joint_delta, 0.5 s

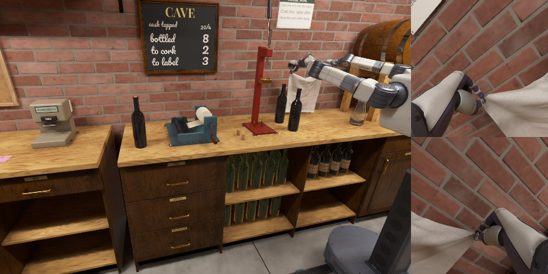R joints 100 16 -88 47 45 -41 51, 875 -136 1273, 58 1 -81, 81 1 58, 0, tips 14 42 126, 16 54 126, 7 45 62, -10 43 56, -22 42 51. L joints 106 20 -102 50 53 -37 57, 871 167 1273, 58 0 -81, -81 -1 -58, 0, tips 15 -39 123, 17 -53 124, 7 -45 63, -10 -43 56, -22 -42 51. Torso joints 759. Base. Camera -735 1271 1480, 89 -23 -39, -24 -97 1

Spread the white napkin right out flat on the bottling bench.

R484625477766432395632501t502516495i503483494m500500501r500500500l500500500 L511615477753408408642500t501494498i501505498m500501500r500500500l500500500
